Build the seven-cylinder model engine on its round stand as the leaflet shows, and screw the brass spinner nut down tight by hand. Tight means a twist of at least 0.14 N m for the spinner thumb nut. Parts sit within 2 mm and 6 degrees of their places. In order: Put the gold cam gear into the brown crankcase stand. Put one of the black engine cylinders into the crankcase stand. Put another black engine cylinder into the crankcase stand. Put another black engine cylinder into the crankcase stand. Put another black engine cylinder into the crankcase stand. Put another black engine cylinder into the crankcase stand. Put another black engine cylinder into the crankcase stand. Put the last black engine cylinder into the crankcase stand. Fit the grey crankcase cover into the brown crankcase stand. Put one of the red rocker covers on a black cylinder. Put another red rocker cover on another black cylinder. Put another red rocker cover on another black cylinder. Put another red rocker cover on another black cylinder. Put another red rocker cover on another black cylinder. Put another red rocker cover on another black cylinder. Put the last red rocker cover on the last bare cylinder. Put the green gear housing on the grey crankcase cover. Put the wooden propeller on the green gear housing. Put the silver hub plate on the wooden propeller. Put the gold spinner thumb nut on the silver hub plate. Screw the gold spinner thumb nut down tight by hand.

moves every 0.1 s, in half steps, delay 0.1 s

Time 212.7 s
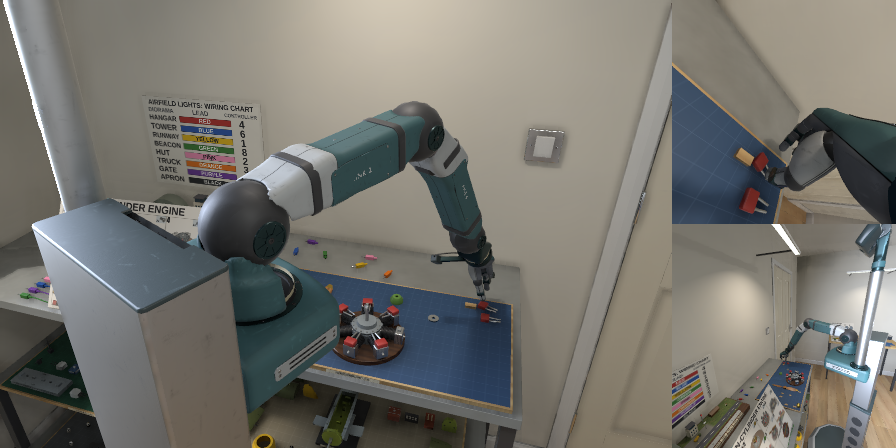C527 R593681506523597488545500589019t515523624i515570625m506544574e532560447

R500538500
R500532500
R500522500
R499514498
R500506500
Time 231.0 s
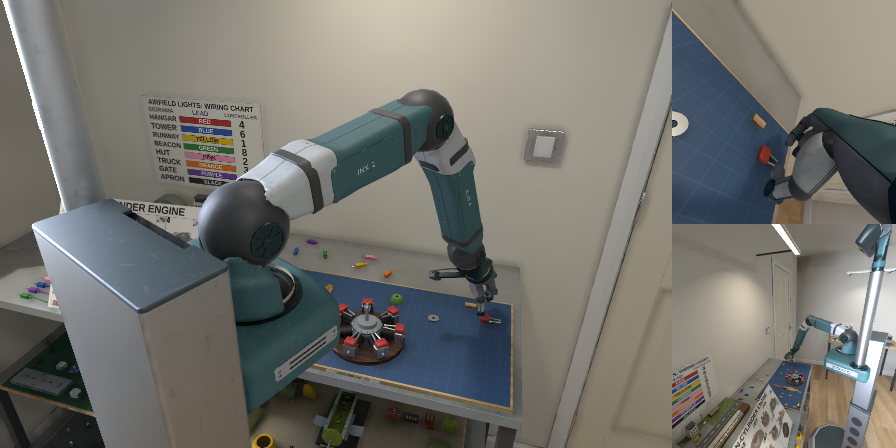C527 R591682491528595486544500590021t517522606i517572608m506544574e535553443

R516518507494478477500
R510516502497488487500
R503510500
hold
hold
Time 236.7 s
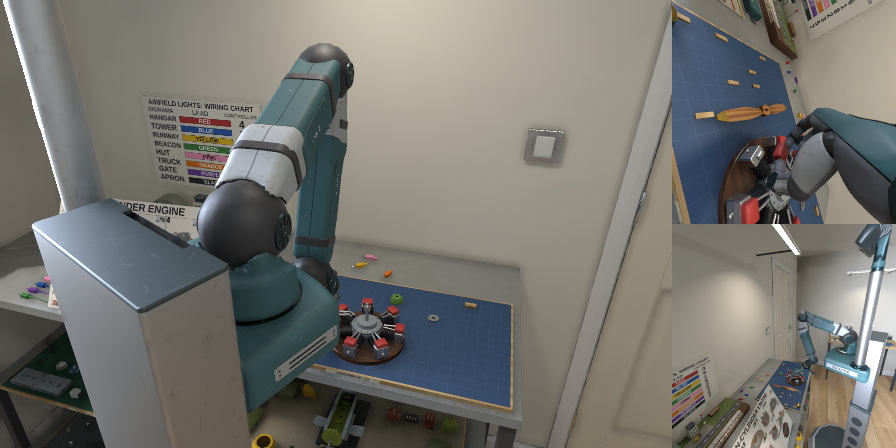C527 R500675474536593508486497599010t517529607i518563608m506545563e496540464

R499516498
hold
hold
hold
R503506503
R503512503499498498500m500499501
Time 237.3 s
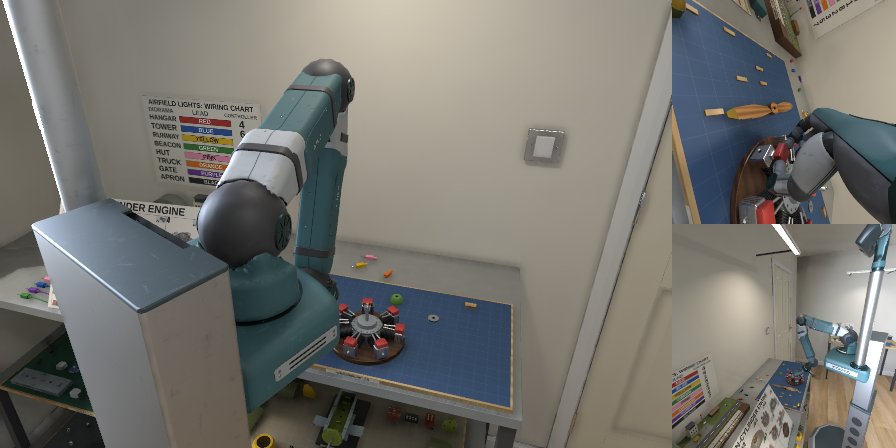C527 R500679474536593508486497599011t517528606i518563608m506545565e496545466

R503512503m500499502
R501510502
R500508500
R500508497
R499510498
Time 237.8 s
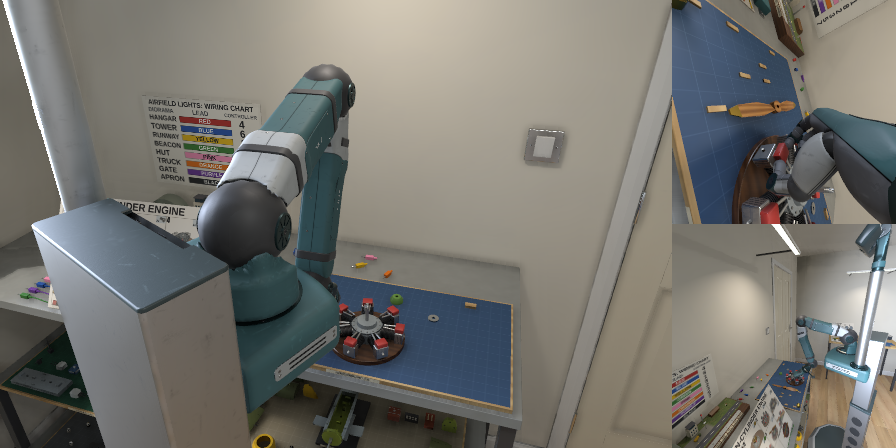C527 R500682474537593508485498599010t517528606i518563608m506544567e496548467

R500510500
Rm500500501
hold
Rt500502499
Rm500500499
hold
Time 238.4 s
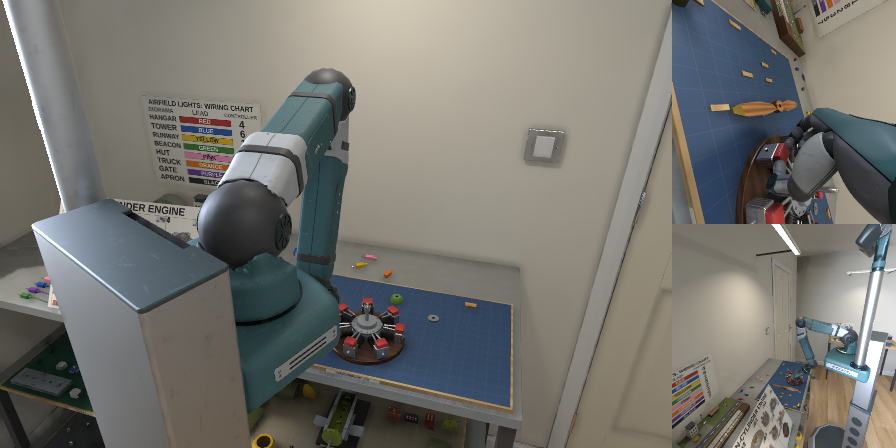C527 R500683474537593508485498599010t517528606i518563608m506544567e496549467

Rt500501500i500499500
Rt500498500i500501500m500500501
Rt500496501i500503500
Rt499494501i499505500
R500502500t498490501i499513500m500500503
Rt497489501i498510500m500500505
Rt500493500i499506500m500500505
Rt501499499
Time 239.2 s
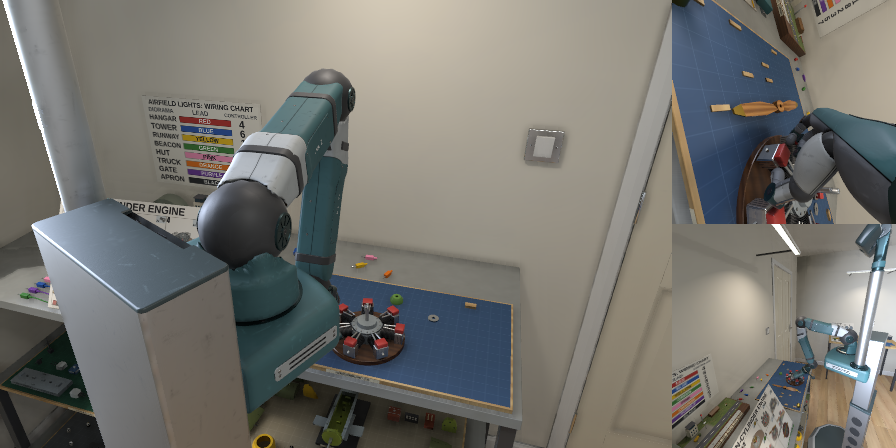C527 R500684474537593508485498599027t514517607i516575608m506543571e496550467

Rt502502499m500500502
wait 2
Rt500501500
hold
R500498500
R500490500
R500480500
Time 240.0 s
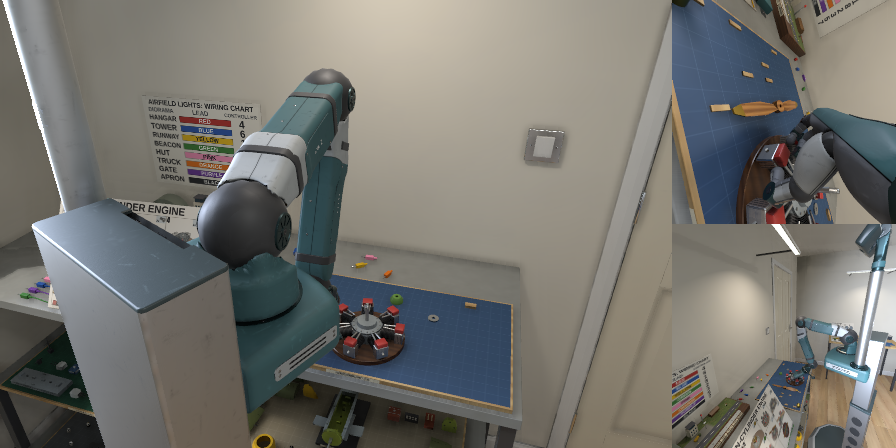C527 R500683474537593508485498599026t516519606i516575608m506543574e496549467

R504462502501502502500
R511448507501506504500
R528440521500518510500
R549446540503530516500
R575462563505544525500
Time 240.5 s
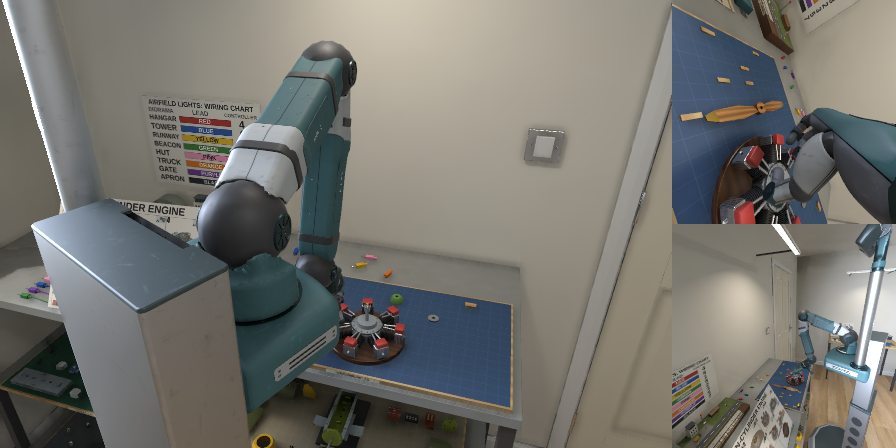C527 R503672477533594505493497600026t516519606i516575608m506543574e497538463

R596482579505556532500
R609492589508562538500
R613498591509562536500
R608504588509558534500
R599514580510552531500
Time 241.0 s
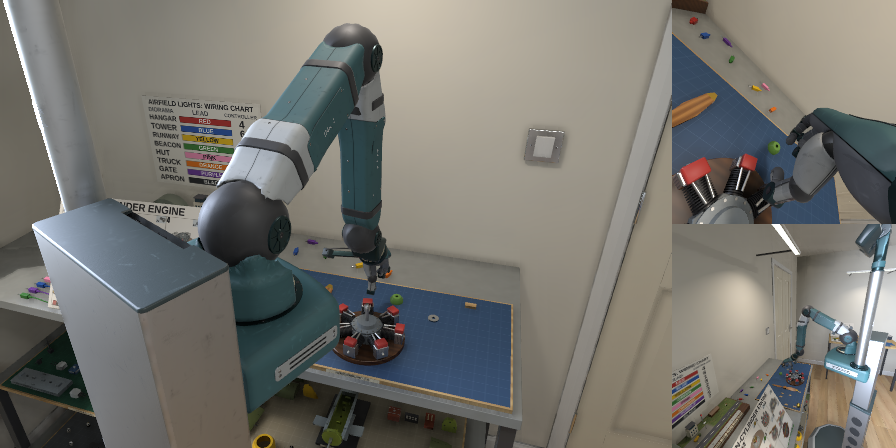C527 R527669498505600502543496590026t516519606i516575608m506543574e506530455

R579532562509540524500
R557550541507528515500
R529564520505514506500
R512566505
R503554500502500499500
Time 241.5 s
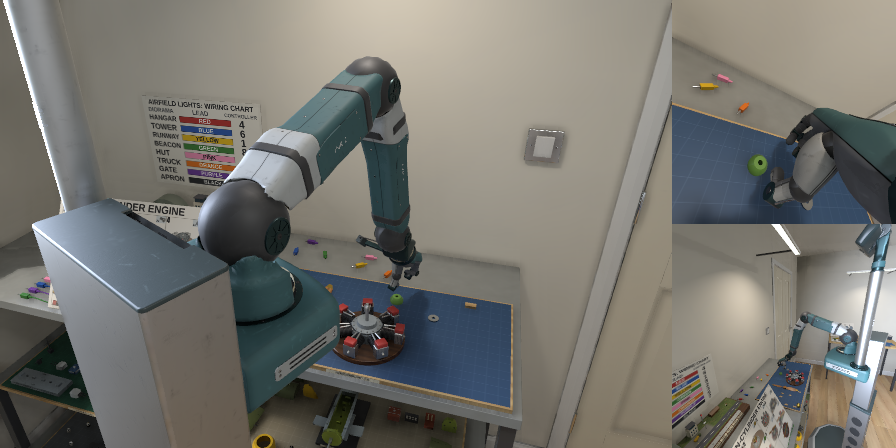C527 R541680510490599508566500575026t516519606i516575608m506544574e514543457

R502536499
R500518497500500500500
hold
hold
hold
R497504503
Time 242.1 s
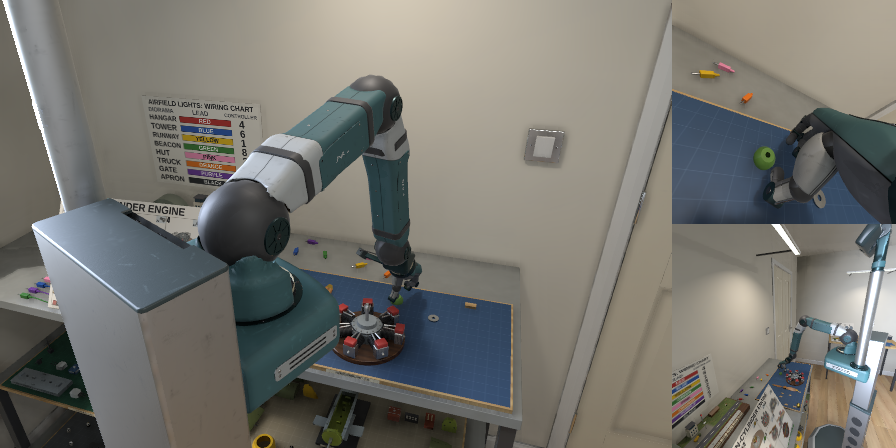C527 R542686510491599508566500575026t516519606i516575608m506544574e516551459

R492510506500498500500
R488518510500496500500
R485524510
R488530507500498500500
R492532506502498499500
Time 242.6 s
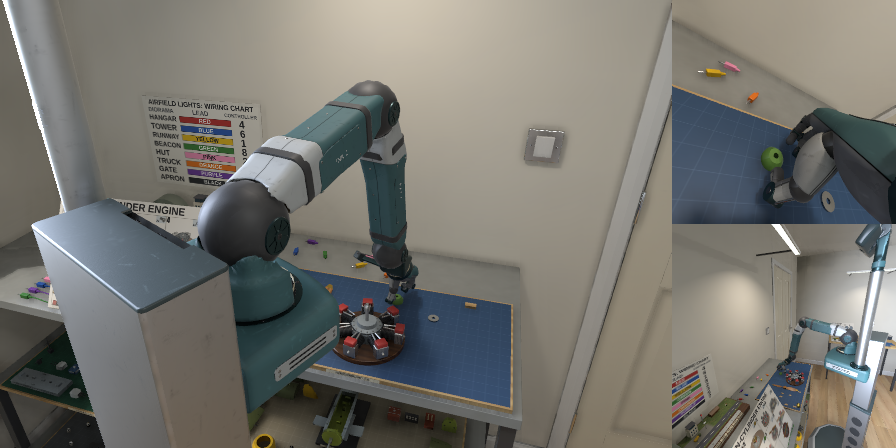C527 R540689512490599508565500576026t516519606i516575608m506544574e515554460

R495526504
R498516501
R499508498500500500500
hold
Rm500500501
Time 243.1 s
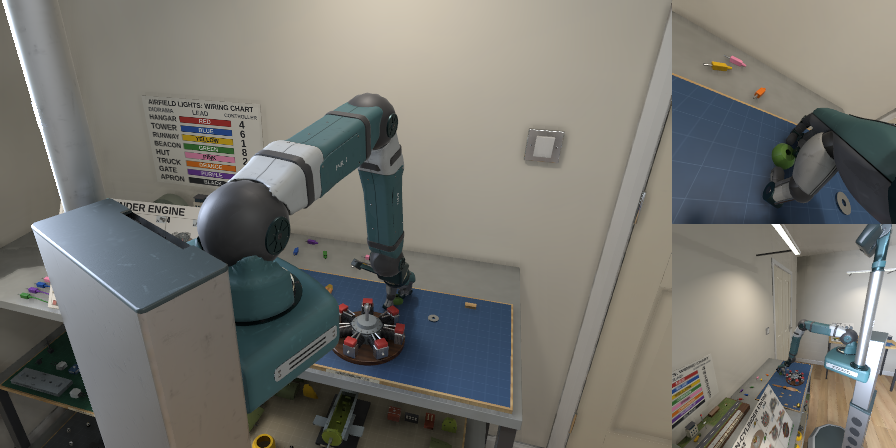C527 R539694513491599508564499577025t516519606i516575608m506543574e515559461

Ri500499500
Rt501505500i501494500
Rt500506501i500497500
Rt500503500i500497499m500500499
Rt500504499i500497499m500500497
Rt500504499
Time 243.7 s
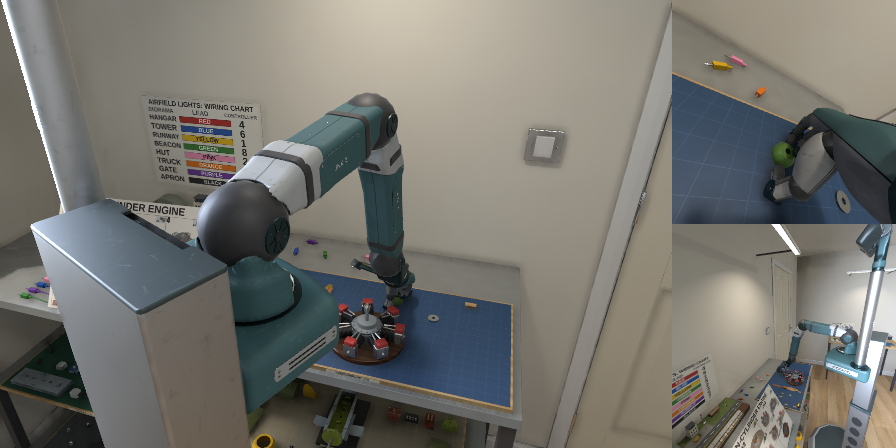C527 R538694512491599508564500577021t517521606i517572607m506544574e515559461

R501504502m500500497
Rt500505500i500498500m500500497
Ri500498500m500500497
Rt500505500i500498500m500500497
Ri500498500m500500497
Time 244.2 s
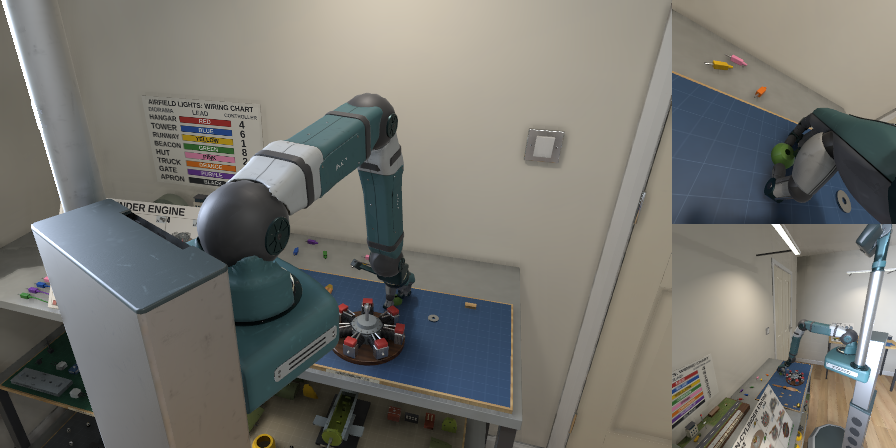C527 R538695512491599508564500577017t517524605i517568607m506544568e515559461

Rt501505500i501497500m500500497
Rm500500497
Rm500500497
Ri500496499m500501498
Rt500505499
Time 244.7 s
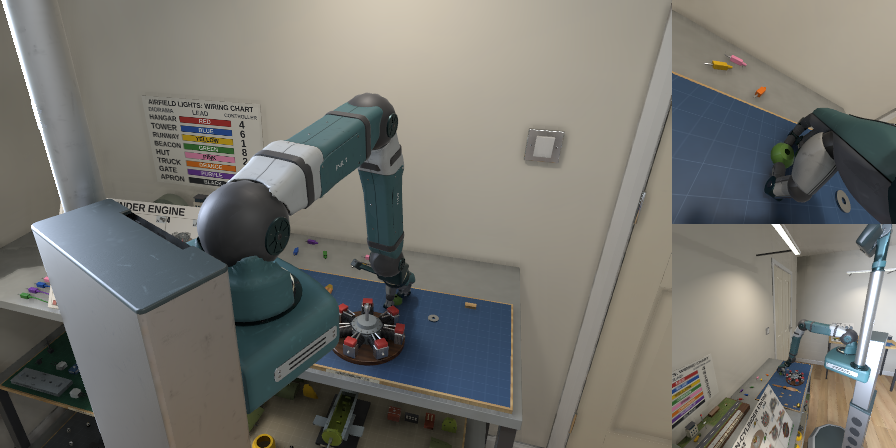C527 R538694512491599508564500577016t517525606i518568607m506544564e515559461

R501498502m500501499
R501488502
R501470502
R499454498
R498438494
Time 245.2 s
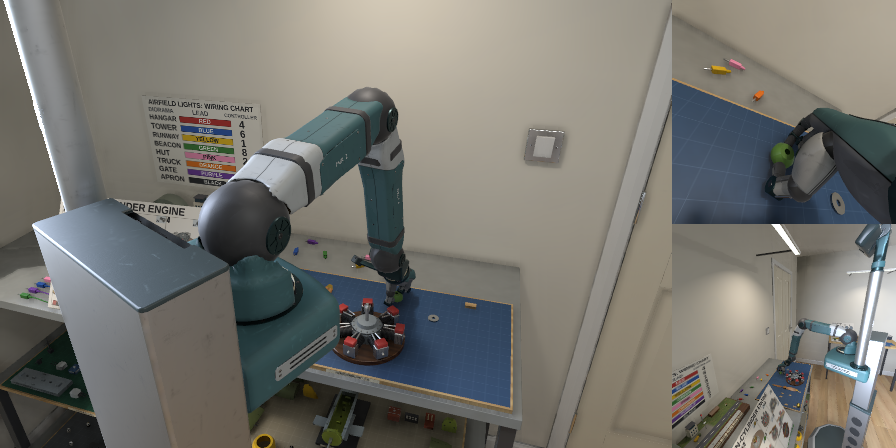C527 R539691512491599508564500577016t517525606i517568608m506545563e514556461

R491432486
R483434473
R475442456
R465456441
R457468429
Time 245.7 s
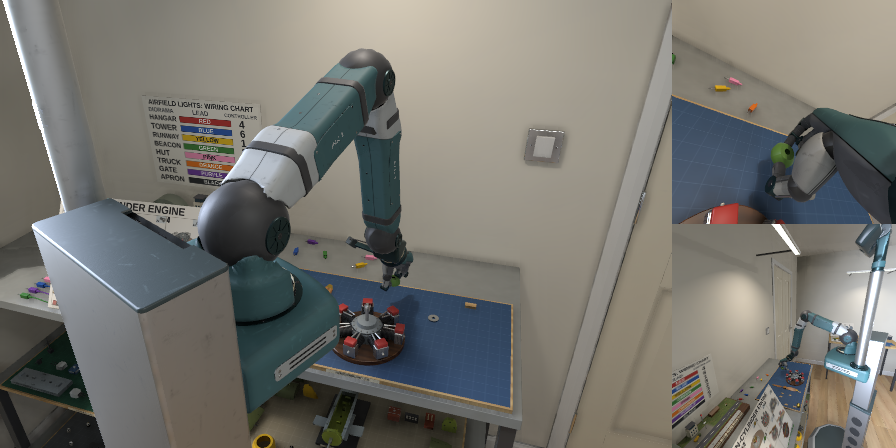C527 R535675505491599508564499577016t517525606i517568608m506545563e512540457

R454474421
R453476420
R454478421
R456482427
R462488438
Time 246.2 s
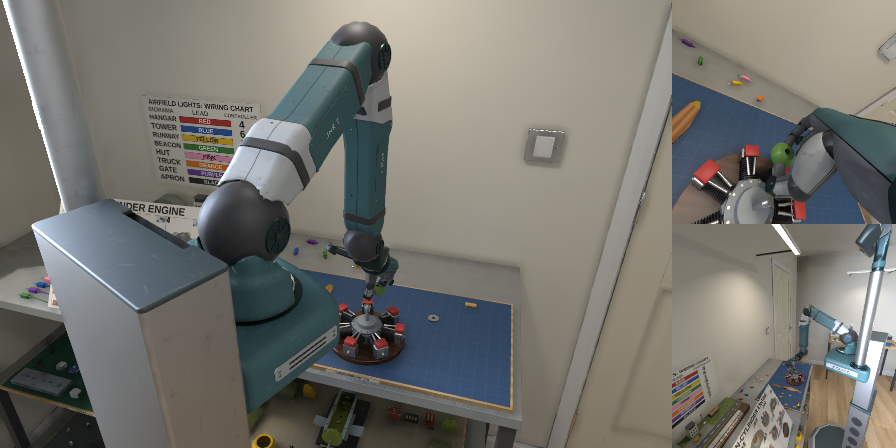C527 R523668486491599508564499577016t517525606i517568608m506545563e510529452

R471492452
R482498468
R489502483
hold
R499502498
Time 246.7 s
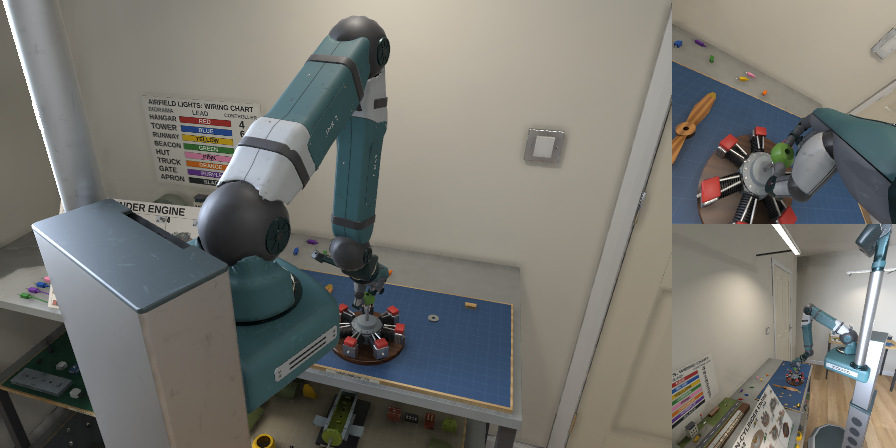C527 R517667476491599508564500577016t517525606i517568608m506545563e509527451

hold
hold
R499506498
R500510497
R500510497
R502508499
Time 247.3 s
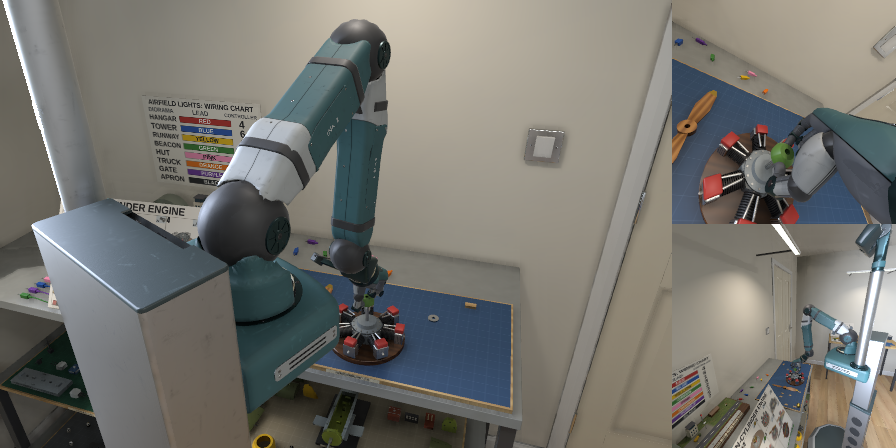C527 R517668476491599508564500577016t517525606i517568608m506545563e509529452

hold
R501504502
hold
R502504499
R502504499
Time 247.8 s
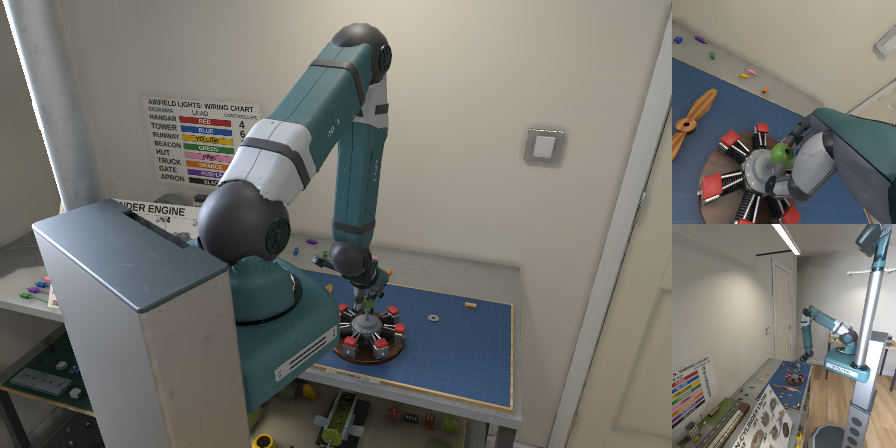C527 R517670476491599508564500577016t517525606i517568608m506545563e510530453

R500506500
hold
hold
hold
R500504500t500506498i501493497
R499510498t500507498
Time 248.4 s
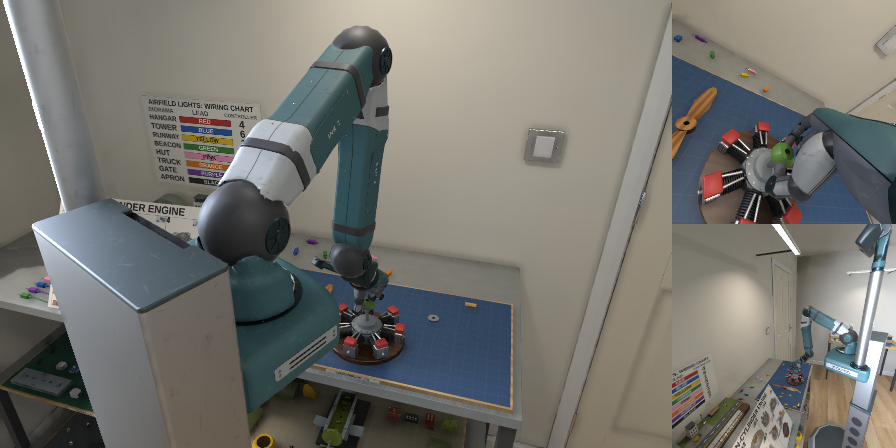C527 R517671476491599508564500577016t517525606i517568608m506545563e510531453

R499518498i502492496
R499524498498500501500
R499530498
R500532497i501493498
R500528497
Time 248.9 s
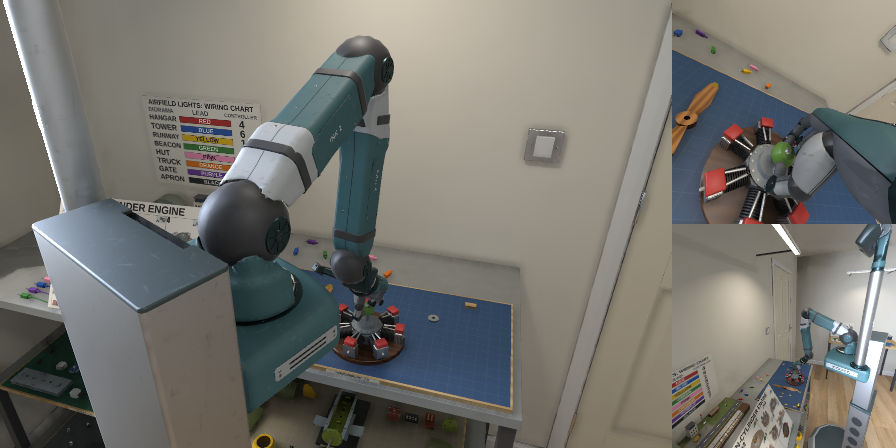C527 R517675476490599507564501577015t517526606i518568607m506545563e511536455

R499524498502500499500
R500518500
R500514500
hold
hold
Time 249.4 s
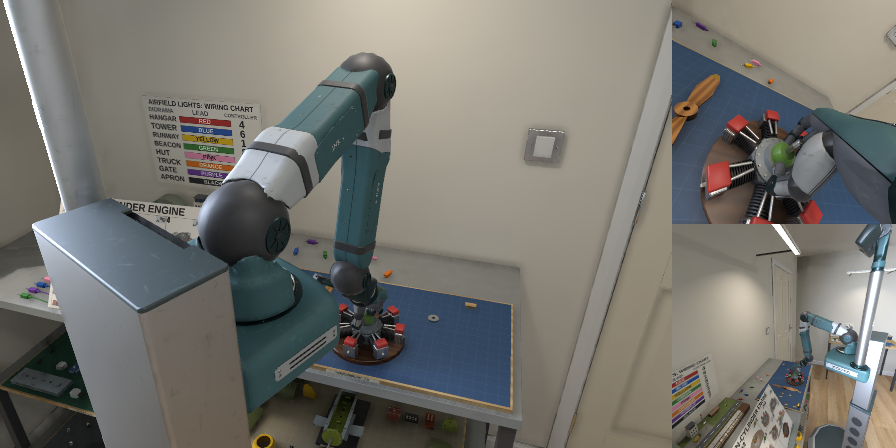C527 R517681476491599508564500577015t517526606i518568607m506545563e513542457

R500504500
R500506500
R500508500
hold
R500508500
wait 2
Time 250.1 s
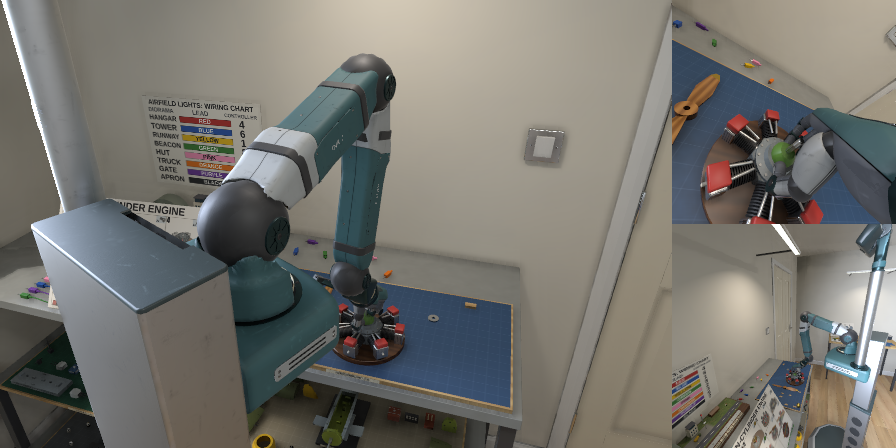C527 R517681476491599508564500577015t517526606i518568607m506545563e513542457

R500506500t500503500i500496499
R500502500t499500500i500499500
R500494500t500498500i500502500
R499486498t500495500i500504500
R499468498t499493500i499506500m500499503
R498456501499498498500t499493501i499506500m500499507
R489454509499486493500t500496500i499504500m500498507
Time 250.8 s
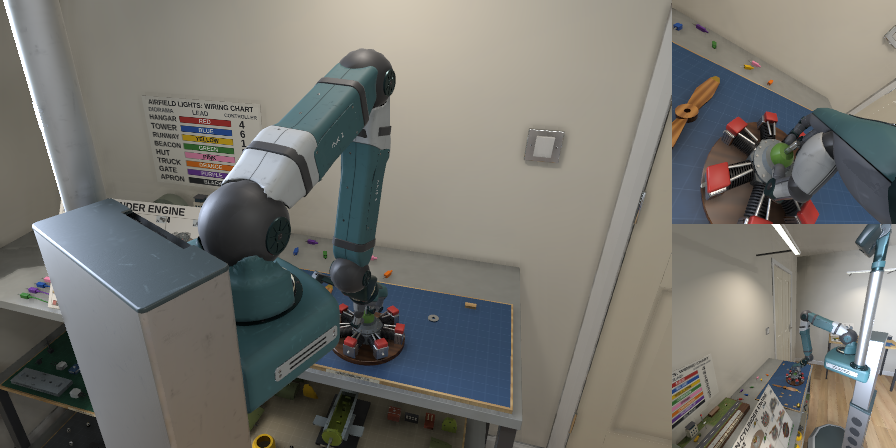C527 R517678476491599508564500577022t516522606i517572607m506545563e512539456

R475464520497470484500t500499500m500499507
R458484534496450473500m500500505
R443506547494432461500
R428522557496418451500m500501502
R419532561497412446500
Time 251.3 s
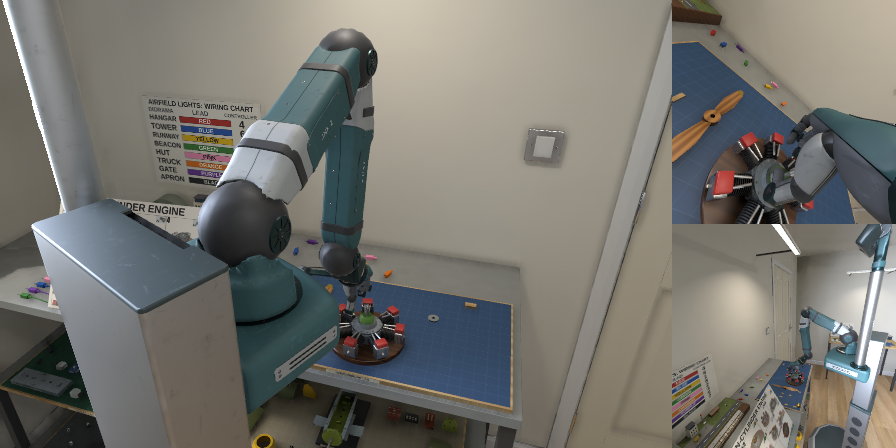C527 R511671482507600504535493594026t516518606i516576607m506543573e503533458

R414538562500412443500m500500501
R417540560502416442500
R430540550504430451500
R445538540505448462500
R463532525504468476500
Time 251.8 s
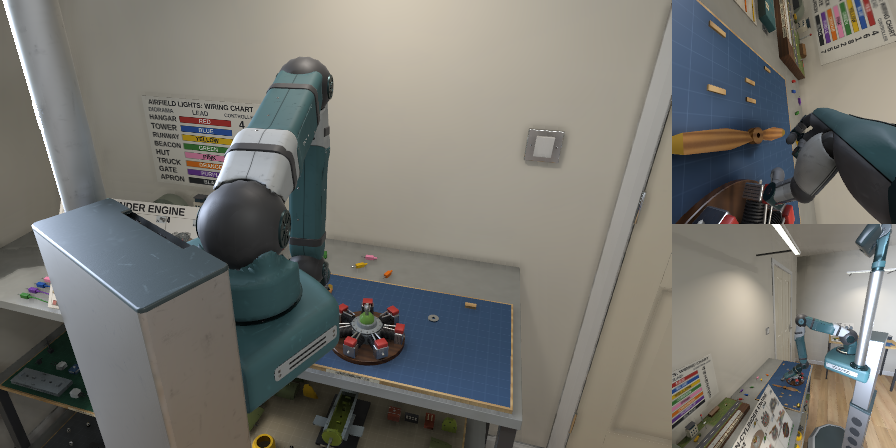C527 R495679496543588521465495594026t516518606i516576607m506543574e486546469

R479522512503482487500
R490512503
R496504501
hold
hold
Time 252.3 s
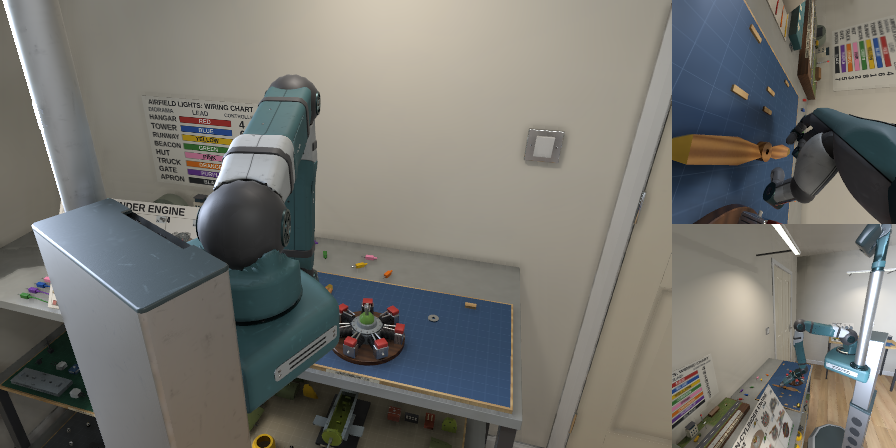C527 R488685501551580532446500584026t516518606i516576607m506543574e481553471

R500504500t501503500i500497500
R500510500t500502500m500500499
R500520500t500503500i500497500m499500500
R500526500t500502500i500497500m500500499
R500530500t501501500i500499500m500500501
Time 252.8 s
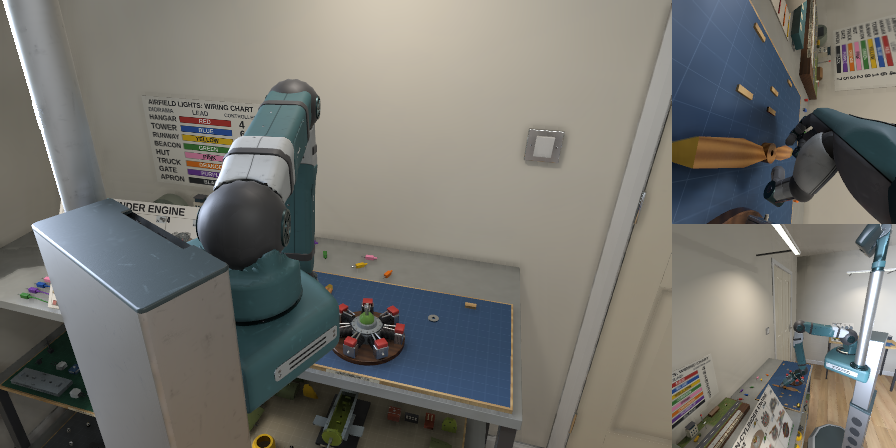C527 R488688501551580532446500584022t516521606i517573607m506543574e481555472

R500530500t501501500i501497499m500500499
R500522500t501500500i500501500m500500501
R500514500
Rt500499500
hold
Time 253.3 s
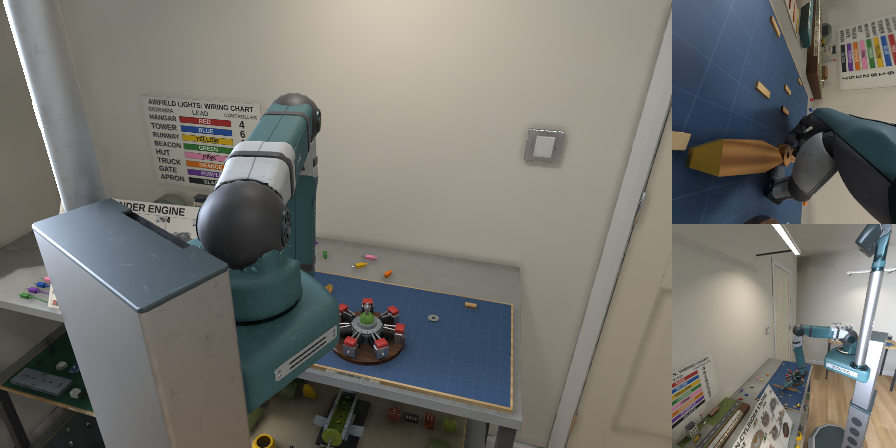C527 R488693502551580532446500584021t517522606i517572607m506543574e481561473

hold
Rt500506501i500495501
Rt500505500i500499500
Rt500503499i500497499m500500498
Rt500503499i500496499m500500497
Rm500500497
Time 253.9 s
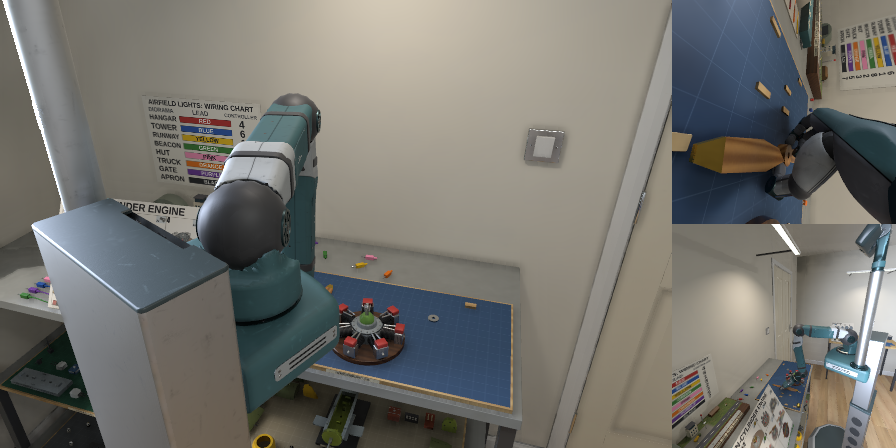C527 R488693501551580532446500584016t517526606i517570607m506544574e481561473

Ri500496499m500500497
Rm500500497
Ri500498500m500500497
R500500500t501501500m500500497
Rt501502500m500500497
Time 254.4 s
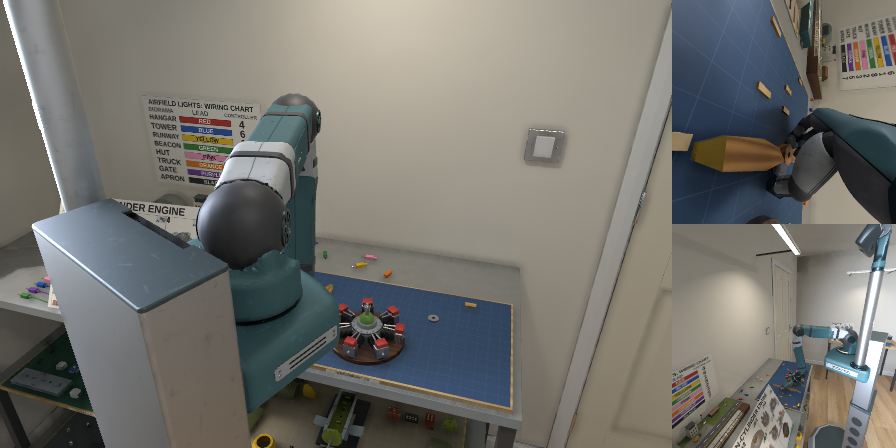C527 R488693501551580532446500584013t517527606i517567607m506544569e481561473

Ri500498500
R500494500t500503500m500501498
R500486500
R503470497t500503499i500497499
R509456492502502499500
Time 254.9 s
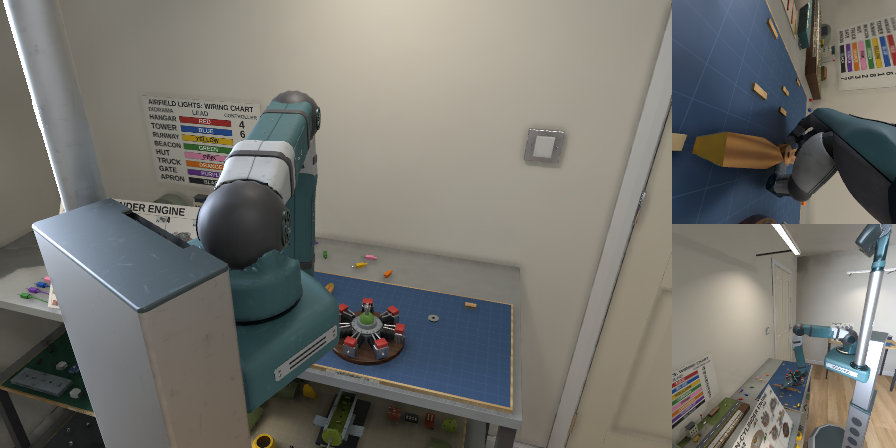C527 R488691501551580532446500584013t517528606i517567608m506545566e481560472

R521446485502506499500
R534442475500510500500
R548444464500514500500
R561448455500518500500
R571454447500520500500t501503499i501496499
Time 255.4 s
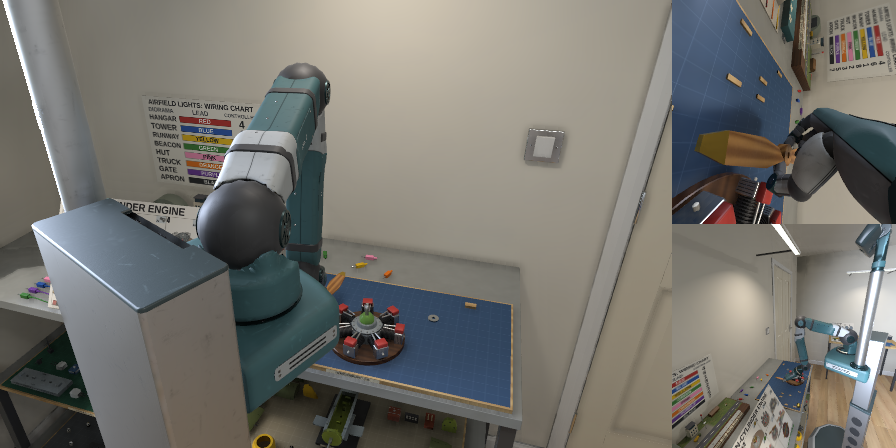C527 R496678495553580529453500588012t517528606i517567607m506545566e486547469

R574456445499522498500t501504499m500500499
R574460445499522498500i501495498m500500498
R571464447500522500500t500505498i501494498
R561472455500520500500t500506498i501494497m500500498
R548480464500516500500
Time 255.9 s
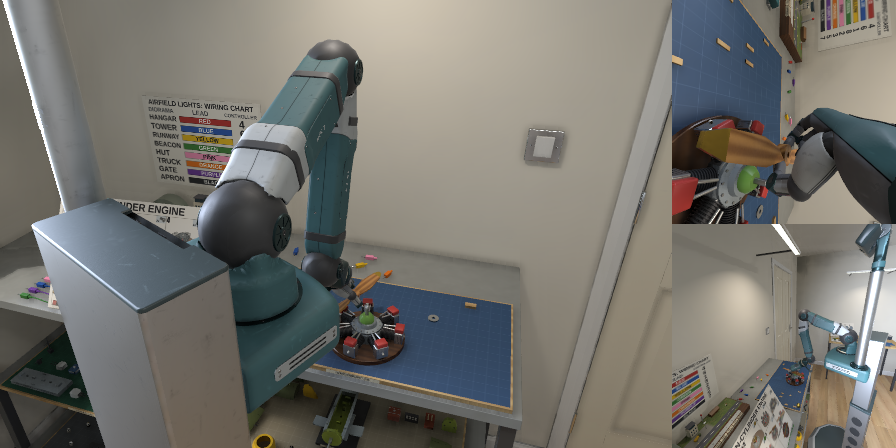C527 R511668483557580519469500595012t518528606i518566608m506545564e499537462

R534490475500510500500i501494498
R521498485500506500500t500503499i500496498
Ri500497499m500500501
Rm500500502
R502500499500500500500
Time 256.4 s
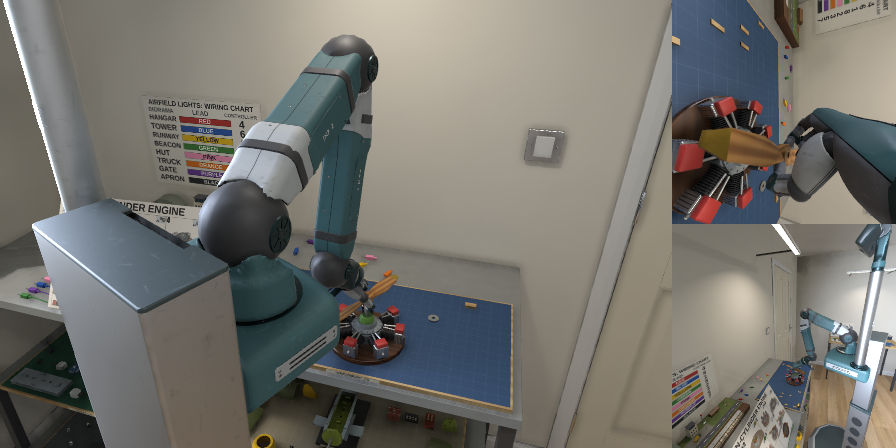C527 R519666477559580514477500597012t517528606i517566608m506545563e505535458

R502500499m500500502
R502500499499500498500
R502504499497496497500
R502510499495494494500
R502510499
R502506499
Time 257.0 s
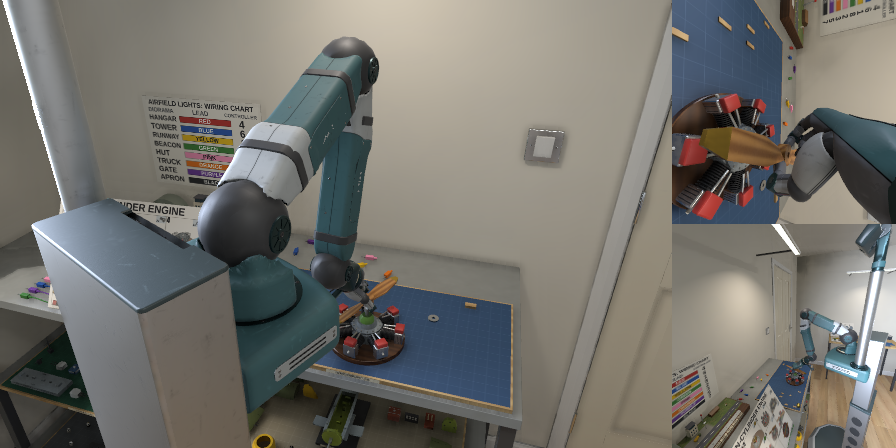C527 R519667476560579514475502597012t517528606i517566608m506545566e505536458

R502504499
R500506500
hold
R501504502
R501504502i501496498
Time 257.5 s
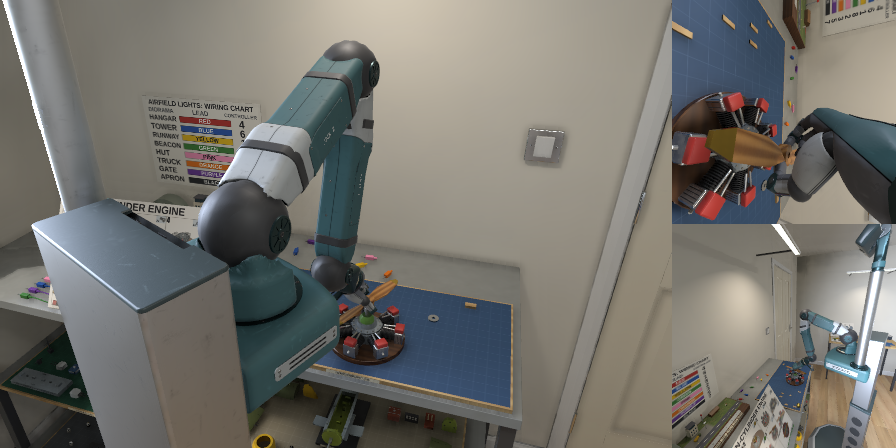C527 R519668476561578514475503597012t517528606i517566608m506545566e506537459

R501504502i501495498m500500499
R500506500t500502500i501496499
R502506499
Rm500500501
hold
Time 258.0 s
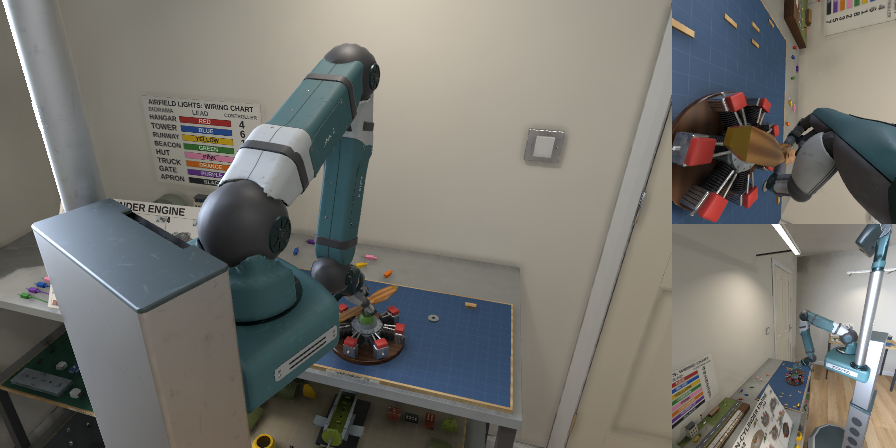C527 R520669477561578513475503597012t517528606i518566608m506545565e506538459

R500500500
hold
hold
R499502498498500501500
R497508497
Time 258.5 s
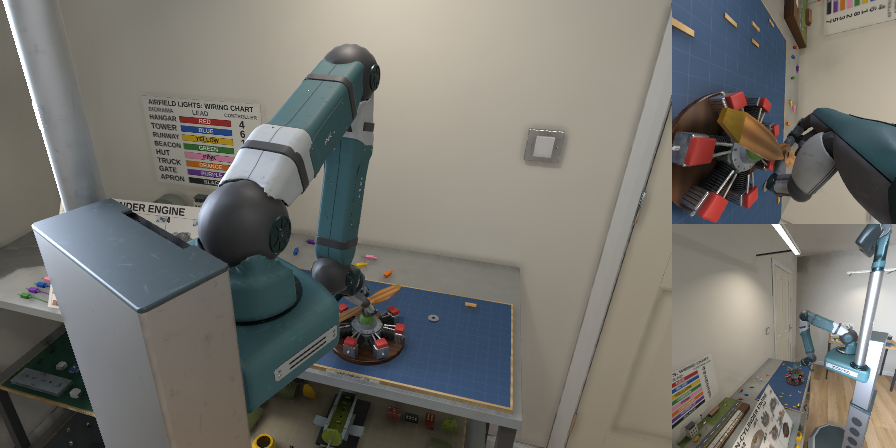C527 R520669477561578513475503597012t517528606i518566608m506545566e506538459

R497516497
R497524497t500503499
R499524498t500504499i500496498m500500499
R499522498i501495498
R499518498t501505499m500500498
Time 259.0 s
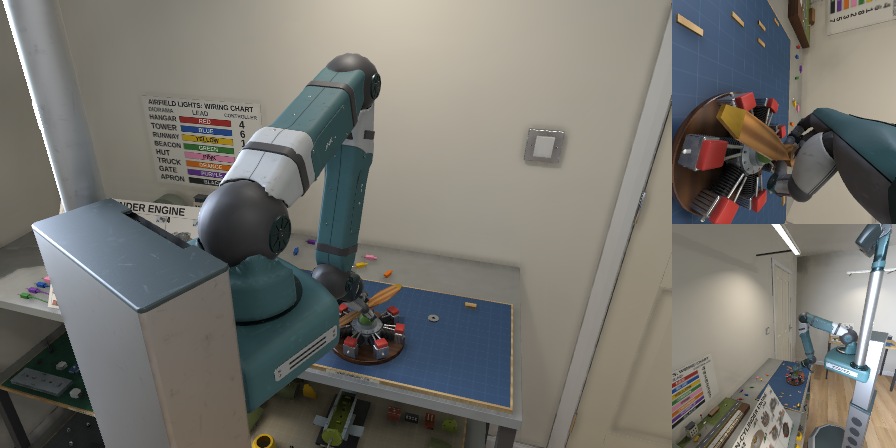C527 R519674476560579513475503597011t516529606i518565607m506545565e507542461

R499516498t501504499
R500516497t502505498i500497499m500499499
Rt501506498i500497499
Rt501507497i500497499
Rt500506497
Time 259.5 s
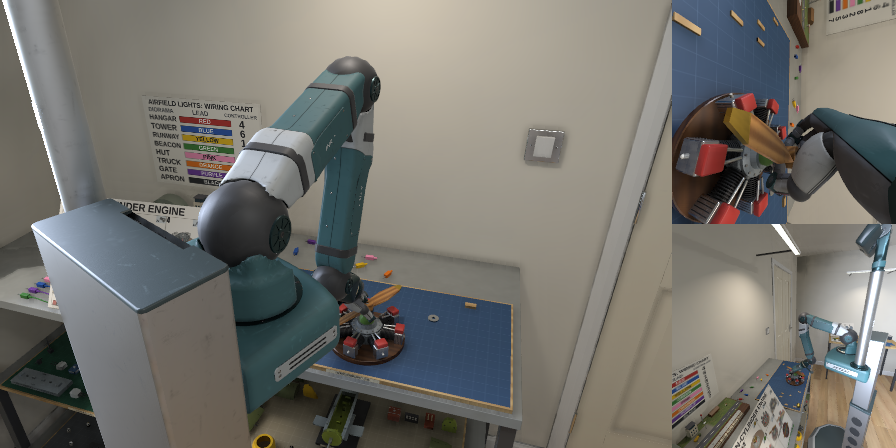C527 R519674477560579514475502597010t518529607i518562606m506546562e507544461

Rt500507497i501496499
R502508493t499503499i500500499m500499503
R501504492t498496500i499507501m500499504
R502502493t498491500i498511501m500498510
R503500495t498491500i498511501m500499507
R505500496t498492500i499506501m500500507
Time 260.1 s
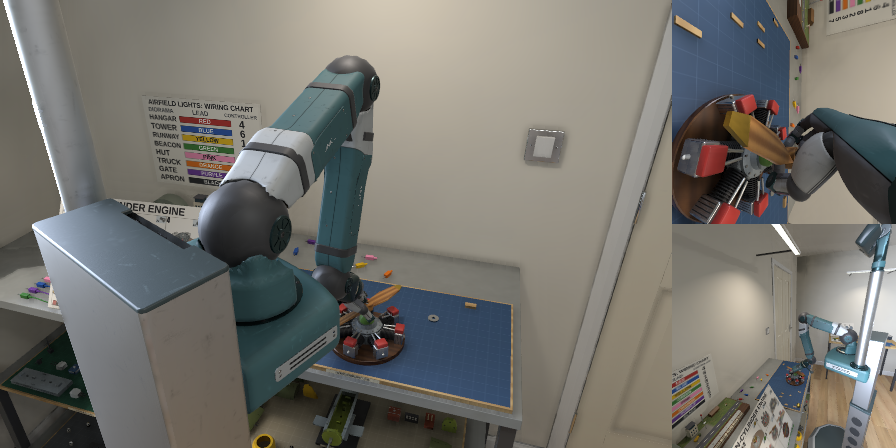C527 R519674477559579513475503597013t518527607i517567607m507544565e506543461

Rt499497499m500500506
R504502499t500499499m500500506
Rt500501500m499501507
Rt500501500m499501508
Rm499502508
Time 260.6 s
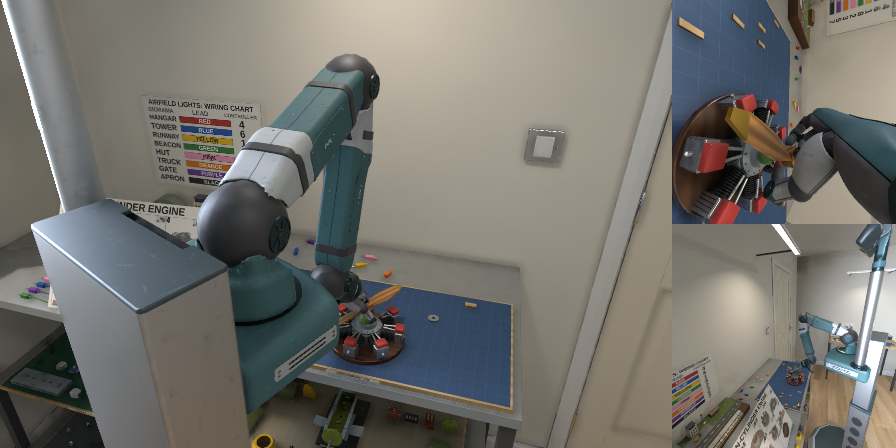C527 R519673476560579513475503597022t517521606i517573608m506543572e506543461

hold
Rm500502506
R504504502
R504498502
R503492500m500502504
